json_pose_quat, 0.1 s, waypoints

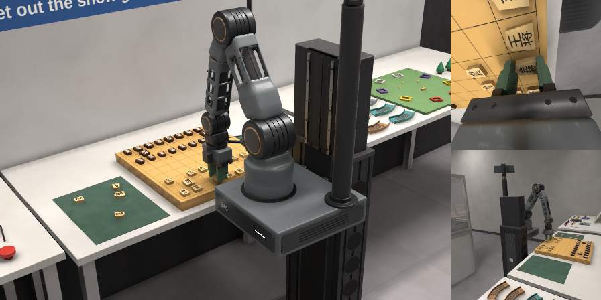R 59 -276 59, 0 0 -100, -5 100 0, 33. Base. Camera 946 1176 968, -48 -76 -44, -84 55 -3
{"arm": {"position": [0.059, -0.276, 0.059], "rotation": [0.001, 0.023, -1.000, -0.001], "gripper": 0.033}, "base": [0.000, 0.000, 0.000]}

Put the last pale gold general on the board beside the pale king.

{"arm": {"position": [0.059, -0.275, 0.049], "rotation": [0.000, 0.030, -1.000, -0.001], "gripper": 0.042}}
